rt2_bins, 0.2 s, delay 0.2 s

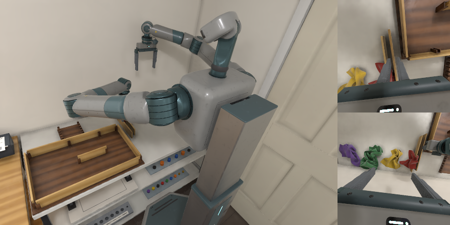R 718 -81 371, 0 0 -100, 0 100 0, 128. L 586 142 81, -1 0 -100, -1 100 0, 20. Base. Camera -352 576 855, 63 -55 -56, -59 -80 12

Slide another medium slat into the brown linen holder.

0 128 128 128 128 128 128 0 128 128 128 128 128 128 216 128 128 128
